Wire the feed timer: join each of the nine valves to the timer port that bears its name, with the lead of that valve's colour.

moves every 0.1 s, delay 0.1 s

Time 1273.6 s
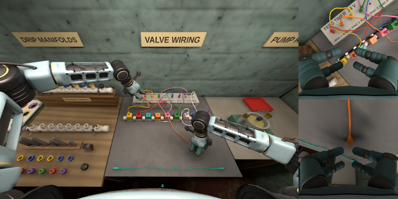C549 R571650283525591466579501561016t519484609i519516609m481516609r481484609e614581255 L479609348526593526576497435023t519519609i519481610m481481609r481519609e404539287 E500549

L487505464506524492500
L486506464506524492500e465512473
L486507464506524492500
L486506465506523492500
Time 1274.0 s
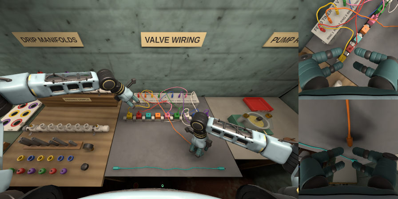C549 R571651282526590465580500560016t519484609i519516609m481516609r481484609e614581255 L475611337540588524556497417023t519519609i519481610m481481609r481519609e392543278 E500549

L487506466506522492500
L488505468505521492500
L490504474504517494500
L493503480503513495500
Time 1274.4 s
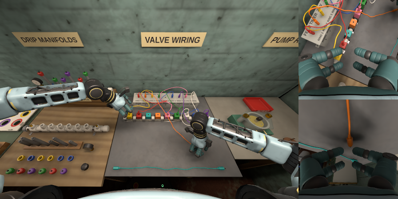C549 R571651283526590465580500560016t519484609i519516609m481516609r481484609e614581255 L472613326553583518535499406023t519519609i519481610m481481609r481519609e384548269 E500549

L496502488
hold
hold
L500500498500501500500
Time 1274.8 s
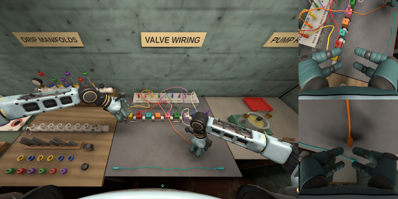C549 R571651283526590465580500560016t519484609i519516609m481516609r481484609e614581255 L470613322557580515526500404023t519519609i519481610m481481609r481519609e382549266 E500549

hold
L500499499
hold
hold
hold
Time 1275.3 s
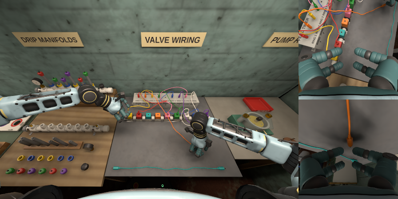C549 R571651283526590465580500560016t519484609i519516609m481516609r481484609e614581255 L470613322557580515526500403023t519519609i519481610m481481609r481519609e382549266 E500549

R501500499
hold
R501500499
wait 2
R500504501500498500500
R500509503500496500500
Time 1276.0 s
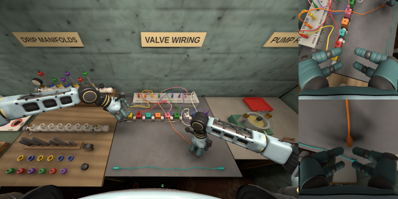C549 R572652283527590465579500561016t519484609i519516609m481516609r481484609e614581255 L470613322557580515526500403023t519519609i519481610m481481609r481519609e382549266 E500549

R500516505500494500500
R501521505500494500500
R500521504500495500500
R500518501
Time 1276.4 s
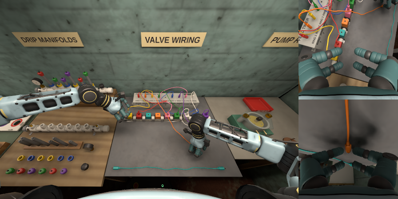C549 R572658284529590466576500565016t519484609i519516609m481516609r481484609e612584256 L470613322557581515526500403023t519519609i519481610m481481609r481519609e382549266 E500549

R500513500
R500509500
hold
hold
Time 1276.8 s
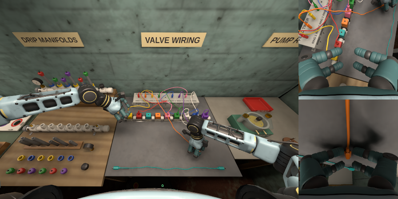C549 R572660285529590467575500566015t519485608i519516608m481516609r481484609e611585257 L470613323557580515526500403023t519519609i519481610m481481609r481519609e382549267 E500549

R501505500
R501505500i500501502
hold
Rt500498502i500501503
Rt500503502i500497502m500495500r500505500
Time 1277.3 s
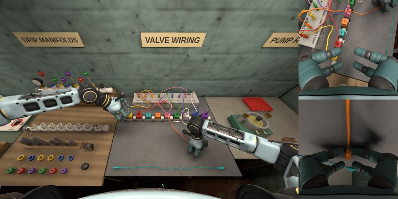C549 R572660285528590468575500567015t518485608i519516607m481516609r481484609e612585257 L470613323557580515526500403023t519519609i519481610m481481609r481519609e383549267 E500549

hold
Ri500497501r500505500
Rt500504501i500497501m500495500r500505500
Ri500497502m500495500r500505500
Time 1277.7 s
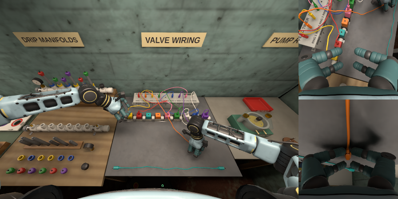C549 R572661285528590468575500567007t518489607i519512607m481511609r481489609e612585257 L470613323558580515526500403023t519519609i519481610m481481609r481519609e383549267 E500549

Rt500503502i500497502m500495500r500505500
Rt500503502i500497502m500495500r500505500
Rt500502500i500497499m500495497r500505497
Rt500509493i500486489m500485486r500515486
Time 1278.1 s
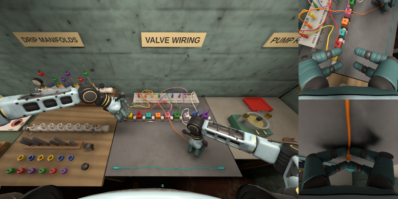C549 R572661285529590468575500566002t518492608i519510607m481506609r481494609e612585257 L470613323558580515526500403023t519519609i519481610m481481609r481519609e383549267 E500549

Rt500514487i500478479m500478475r500522475
Rt500515486i500478477m500478473r500522472
Rt500513489i500480481m500479477r500521476
Rt500514488i500480480m500479476
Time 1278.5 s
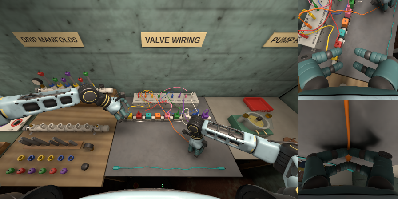C549 R572661285529590468575500566000t518493605i519507605m481504607r481496607e611585257 L470613323557580515526500403023t519519609i519481610m481481609r481519609e382549267 E500549

Ri500479479r500521475
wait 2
R501502498501499501500 L502499499500500499500t500508502i500492502m500492503r500509503
R501501499503497503500 L503499499501500497500
R501499499506494506500 L506497500501500494500t500507502
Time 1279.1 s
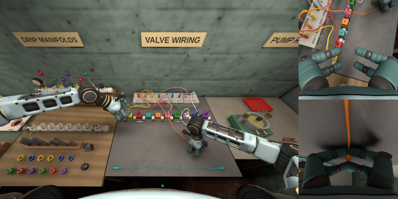C549 R572661285528591469574500567000t518493606i519507606m481504607r481496607e612585256 L471613322558580515526499403032t519525611i519476611m481476611r481524611e382549266 E500549

R501497500509491509500 L507496500502500492500m500496501
R501496501511489512500 L509495500503501490500r500501500
R500495502513487514500t500513489i500481481m500481479r500520479 L511494500504501487500
R499495503513487516500t500511491i500484485m500483484r500517484 L512493500504501485500
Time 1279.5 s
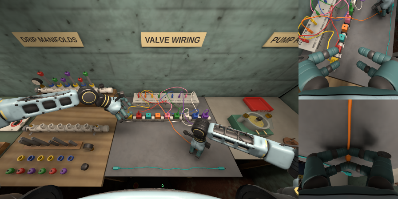C549 R572660286520596482566500575000t518493607i519507607m481504607r481496607e617580251 L474612323566573517525499403038t519527612i519473611m481473612r481527612e381551265 E500549

R498496503513487517500 L513493501504501484500
R496495505512487517500t500512489i500482482m500481481r500519481 L513492501504501484500
R495495506511487517500t500512490i500483484m500482482r500518482 L514493501504501484500
R492493508511486518500t500513488i500481481m500481479r500520479 L514492501504500484500
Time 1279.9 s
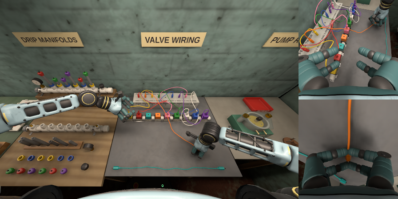C549 R570659288503600497554501584000t518493607i519507607m481505607r481495607e622572245 L478609323578560518523499403038t519527612i519473611m481473612r481527612e380556264 E500549

R490492509510486519500t500514487i500480478m500479476r500521476 L514493501504500483500
R487490510510487519500t500513488i500481481m500481479r500520479 L513493501504500483500
R484486512509487519500t500514487i500480478m500479476r500521476 L513493501504501483500
R479479516508487520500t500515486i500479477m500478475r500522475 L513493501504501484500
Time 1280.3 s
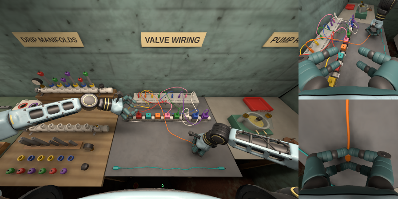C549 R566656291482598507541501591000t518493607i519507607m481505607r481496607e624566241 L483607324588544520523499403038t519527612i519473611m481473612r481527612e381562263 E500549

R474472520506487520500 L514492501504501484500
R468466524505488521500 L514492501504500483500
R464461526503488521500 L514492502504500483500e508533495
R461458527503488522500 L514493502505500483500e511538493
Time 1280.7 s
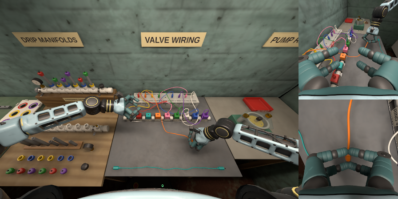C549 R556646299460591508527504596000t518493607i519507607m481504607r481496607e624564242 L488604325594526520521499402038t519527612i519473611m481473612r481527612e382570262 E500549

R459456527502487522500 L514493502505500484500e513539493
R459456527502487522500 L515494501504500485500e515537494
R459456527502487522500 L515494501503500486500e516534495
R459456528503487522500e487517527 L517495500503500488500e517531497
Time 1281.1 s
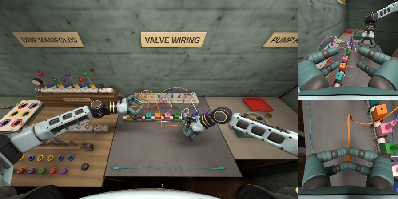C549 R543632308439579502512506599000t518493607i519507607m481504607r481496607e622569248 L493601325597509521521500402038t519527612i519473611m481473612r481527612e387582260 E500549

R459456528503487522500 L518496500502500491500e518528498
R459456528503488522500 L520497499502500494500e518524500
R460456527502488522500 L520498499e517520501
R461458526502488521500 L518499499e515516503
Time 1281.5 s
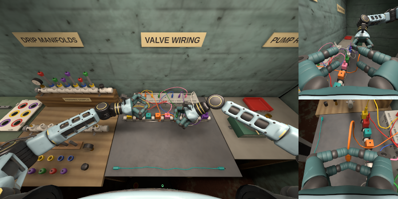C549 R529618317422562494496505600000t518493607i519507607m481504607r481496607e616575258 L499600326598501521521500402038t519527612i519473611m481473612r481527612e392590260 E500549

R464461524502489519500 L516499499500500499500e512512503
R470468519502491516500 L512499499e510509503
R477476514502494512500t500514487i500480478m500479477r500521477 L509499498e508507502
R486485508t500513489i500481481m500481480r500519480 L505499498
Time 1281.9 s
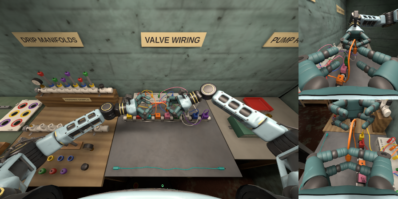C549 R519607323413547486484501599000t518493607i519507607m481504607r481496607e608580266 L503600326598500521521500402038t519527612i519473611m481473612r481527612e396593260 E500549

R493493503501498503500t500511491i500484485m500483484r500517484 L503499498
hold
R499499499500500501500
hold
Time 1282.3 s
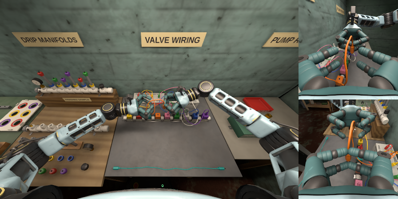C549 R517605325412544484483500598000t518493607i519507607m481505607r481495608e606581268 L504600326598500521521500402038t519527612i519473611m481473612r481527612e396594260 E500549

hold
hold
L505503499500500498500t500492497i500508497m500508497r500492497
L512508499501500497500t500494497i500509496m500509496r500491496e517518497
L522514499501500494500t500498498i500502498m500502498r500498498
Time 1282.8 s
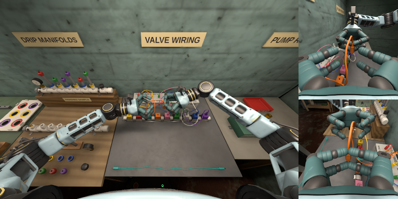C549 R517605325411544485483500599000t518493607i519507607m481505607r481495608e607581268 L505601326598499520520500402032t519524610i519476611m481475611r481524611e398596260 E500549

L529519499501500492500t500497499i500503499m500503499r500497499
L533521499501500492500t500493496i500509495m500510495r500490495
L532520498501500493500t500497500i500502500m500503500r500497500
L528515498t500495497i500509495m500509495r500491495
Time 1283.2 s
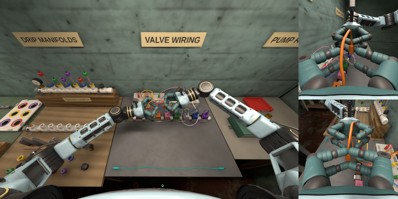C549 R517605325411544485483500599000t518493607i519507607m481505607r481495608e607581268 L514606326598491520520499402019t519518607i519483607m481483608r481517607e410605259 E500549

L523510498t500502502i500497502m500497502r500503502
L516506499i500497502
L510503499
L505501500t500501501
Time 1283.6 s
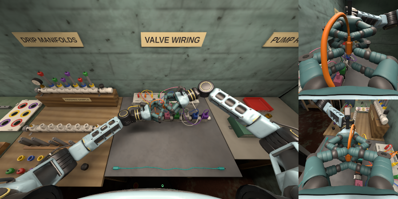C549 R517605325411544485483500599000t518493607i519507607m481505607r481495608e606581268 L521610326597488520520499402020t519519609i519483608m481483608r481517608e416608259 E500549

hold
hold
hold
Lt500495500i500505500m500505500r500495500
hold
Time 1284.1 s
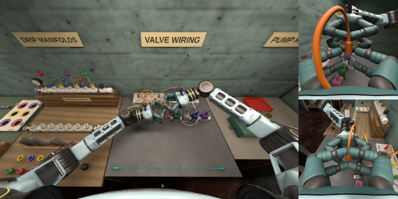C549 R517605325411544485483500599000t518493607i519507607m481505607r481495608e606581268 L522610326597489520520499402022t519519609i519481609m481481609r481518609e416608259 E500549

Lt500495500m500505500
Lt500495500i500505500m500505500r500495500
Lt500495500i500505500m500505500r500495500
Lt500500499i500505500m500505500
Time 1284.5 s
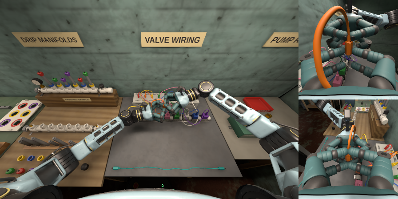C549 R517605325411544485483500599000t518493607i519507607m481505607r481496608e606581268 L522610326597489520520499402010t519513610i519487609m481487609r481513609e416608259 E500549

Lt500501499i500499500m500505500r500495500
Lm500505500r500495500
Lm500505500
Lt500497498i500505497m500504497r500497497
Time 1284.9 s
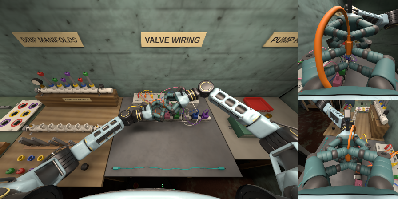C549 R517605325411544485483500599000t518493607i519507607m481505607r481495608e606581268 L522610326597489520520499402011t519514609i519487609m481493609r481507609e416608259 E500549

Lr500498497
Lr500497497
Lm500502498
hold
Lt500498499
L499499498500500501500r500498499
L498499498500500502500
L497500498499500504500
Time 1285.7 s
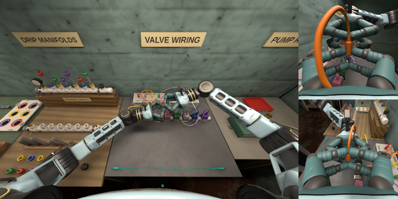C549 R517605325411544485483500599000t518493607i519507607m481505607r481495608e606581268 L522610326597489520520499402008t519513608i519489608m481494608r481507608e416608259 E500549

L497500498499500505500
L497500499499500506500
L497499499499500506500
Lr500497499
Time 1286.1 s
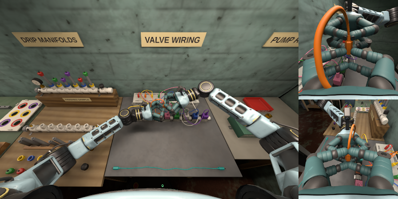C549 R517605325411544485483500599000t518493607i519507607m481505607r481495608e606581268 L521610326598495520520499402006t519512608i519490608m481494608r481507608e413605261 E500549

hold
Lt500498499i500503499m500503498r500497498
Lm500504498r500496498
Lt500497499i500504498m500504497r500496497
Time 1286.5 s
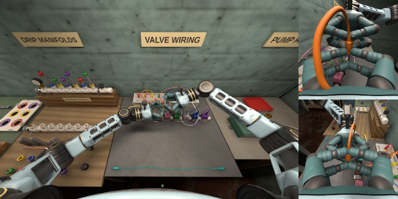C549 R517605325411544485483500599000t518493607i519507607m481505608r481495608e606581268 L521610326598498520520499402005t519511608i519490608m481494608r481506608e411604262 E500549

Li500505497m500505497r500495497
Lt500497498i500506496m500506496
Lt500496498i500507496r500494496
Lm500507495r500493495
Lt500495497i500508495
L499499499500500501500i500509494m500508494r500492494
L499499498500500502500t500494496m500509494
L498499498500500503500
L498500498500500504500t500493496i500510493m500510493r500491493
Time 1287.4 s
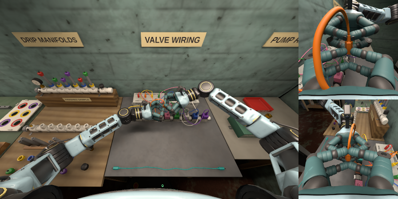C549 R517605324411544485483500599000t518493607i519507607m481505608r481495608e606581268 L521610325598499520520499402004t519511608i519490609m481495608r481506608e411603263 E500549

Rt500512490i500483483m500482482r500518481 L498500499t500493495i500511491m500510492r500490492
Ri500483484r500518482 L498500499499500502500
Rt500509493i500486488m500485487r500515486 Lt500492494i500513490m500511491r500489491
Rt500507495i500489491m500488490r500512490
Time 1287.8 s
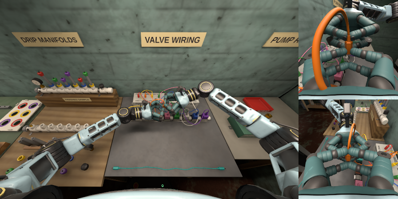C549 R517605325411544485483500599000t518493607i519507607m481505608r481495608e606581268 L521610325598502520520499402004t519511608i519490609m481495608r481506608e409602264 E500549

Li500514489m500512490r500488490
Rm500488490
Lt500491493i500514488m500513489r500487489
hold
Lt500490492i500515487m500514488r500486488
L500499499
Ri500489491m500488490r500512490 Li500516486m500515487r500485487
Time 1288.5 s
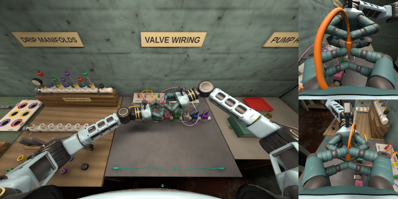C549 R517605325411544485483500599000t519493607i519507607m481505608r481495608e606581268 L521610325598502520520499402004t519511608i519491609m481495608r481505608e409602264 E500549

Rt500503497i500494495m500494494r500506494 Lt500489491m500515486
Rt500495500i500504499m500505499r500495499 Li500517485r500485486
Rt500489502i500511502m500513501r500487501 Li500517484m500516485r500484485
Rt500488502i500512502m500513501r500487501 Lt500488490i500518484m500516484
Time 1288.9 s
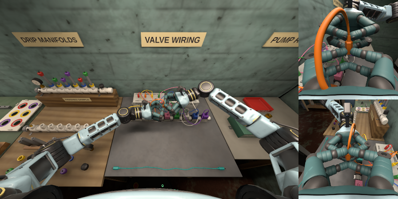C549 R517605325411544485483500599002t519490607i519509607m481507607r481493608e606581268 L521610325598502520520499402004t519511608i519491609m481496608r481505608e409602264 E500549

Ri500510502
Rt500497501i500505501 Lt500488489i500518482m500517483r500483483
hold
Rt500501500 Lt500487488i500519481m500518482r500482482
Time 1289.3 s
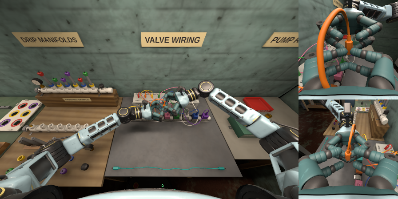C549 R517605325411544485483500599023t519480610i519519609m481518609r481482609e606581268 L521610325598502520520499402004t519511608i519491608m481496608r481505607e409602264 E500549

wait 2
Lt500486488i500520480m500519480r500481481
hold
Lt500486487i500521478m500519479r500481479
hold
Lt500485486i500521477m500520477r500480478
hold
Li500522476
R499499499500500499500 Lt500484485i500522475m500521476r500479477
hold
R500499499500501498500 Li500523474m500521475r500479476
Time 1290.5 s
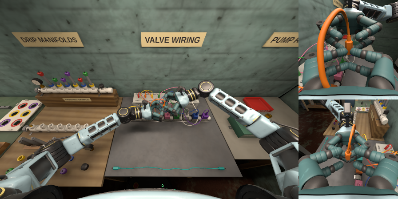C549 R517605325412544485483500599022t519481609i519519609m481519609r481481609e606581268 L521610325598502520520499402003t519511608i519491608m481496608r481505607e409602264 E500549

R501500499500503494500
R501499498500505490500 Lt500484484i500523473m500522474r500479475
R501499498499507485500
R502498498499509481500
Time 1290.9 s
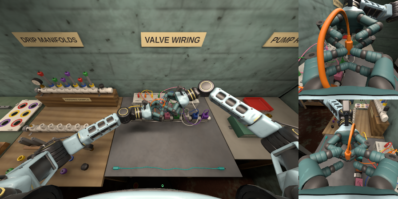C549 R517605324414550488487502599022t519481609i519519609m481519609r481481609e608578268 L521610325598502520520499402003t519511608i519491608m481496608r481505607e409602264 E500549

R502499498499511479500
R502498497499512478500
R503499497499512478500
R503499497499512478500
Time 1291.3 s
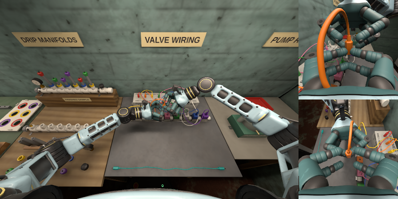C549 R518605324427568496499505600022t519481609i519519609m481519609r481481609e609573270 L521610325598502520520499402003t519511608i519491608m481496608r481505607e409602264 E500549

R502499498499511478500
R502499498499511478500
R502499498499511478500
R502500498499512478500
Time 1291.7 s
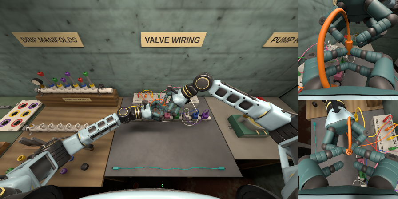C549 R520606324446584503513505599022t519481609i519519609m481519609r481481609e607569274 L521610325598502520520499402003t519511608i519491608m481496608r481505607e409602264 E500549

R502501498499512478500
R502502498499511479500
R502502498500510482500
R501502498500508486500
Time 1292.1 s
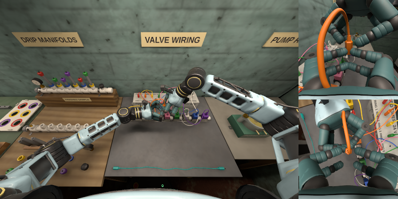C549 R521606324468594507526502597022t519481609i519519609m481519609r481481609e602566280 L521610325598502520520499402003t519511608i519491608m481496608r481505607e409602264 E500549

R501501498500505491500
hold
Rt500499500
hold
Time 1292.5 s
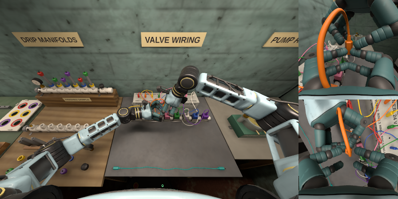C549 R522607324477597509531499595022t518481609i519519609m481519609r481481609e600565282 L521610325598502520520499402003t519511608i519491608m481496608r481505607e409602264 E500549

hold
Rt500504500i500495500m500495500r500505500
hold
Rt500504501i500495500r500505500
Rt500504501i500495500m500495500r500505500
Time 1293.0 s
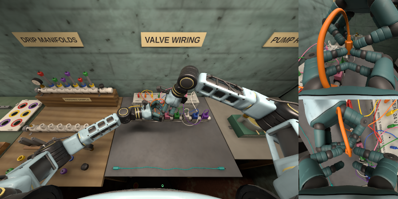C549 R522607323478597509531499595016t518484608i519516609m481515609r481485609e600565282 L521610325598502520520499402003t519511608i519491608m481496608r481505607e409602264 E500549

Rt500504501i500495500m500495500r500505500
Rt500505500i500500499m500495500r500505500
Rt500501500i500501499m500495500r500505500
Rt500499500m500495500r500505500
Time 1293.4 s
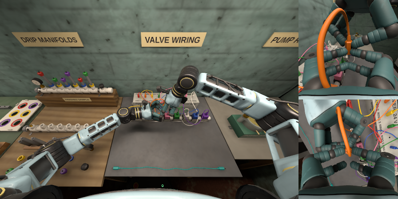C549 R522607323478597509531499595010t518488609i519514610m481510609r481490609e600565282 L521610325598502520520499402003t519511608i519491608m481496608r481505607e409602264 E500549

Rm500495500r500505500
Rt500503498i500494497m500496497r500504497
Rt500511492i500484487m500487487r500513487
Rt500516486i500477477m500480477r500520476
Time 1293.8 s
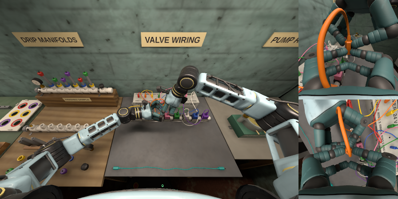C549 R522607323478597509531499595009t518488608i519514609m481506609r481494609e600565282 L521610325598502520520499402003t519511608i519491608m481496608r481505607e409602264 E500549

Rt500517484i500476474m500479475r500521474
Rt500516485i500477475m500480477r500521476
Rt500516486i500477476m500480478r500520477
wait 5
R499498499
hold
hold
Lt500487489i500519481m500518482r500482482
Lt500495497i500508495m500507495r500493495
Lt500501500i500499500m500499500r500501500
